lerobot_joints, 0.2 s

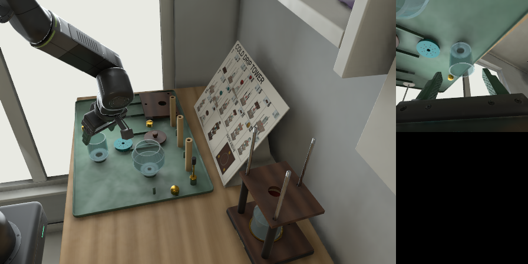R joints -39 32 102 39 52 -114, 321 292 121, -30 40 -87, -80 -60 1, 77. Torso joints 511. Base. Camera 416 -498 734, 19 76 -62, 97 -22 3
{"j1.pos": -39.1, "j2.pos": 32.5, "j3.pos": 101.8, "j4.pos": 39.3, "j5.pos": 52.1, "j6.pos": -114.3, "grip.pos": 70, "t1.pos": 511.3, "forward.pos": 0.0, "left.pos": 0.0, "turn_left.pos": 0.0}

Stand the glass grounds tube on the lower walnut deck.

{"j1.pos": -40.8, "j2.pos": 35.4, "j3.pos": 102.3, "j4.pos": 41.8, "j5.pos": 48.6, "j6.pos": -116.5, "grip.pos": 70, "t1.pos": 511.3, "forward.pos": -0.1, "left.pos": 0.0, "turn_left.pos": 0.0}
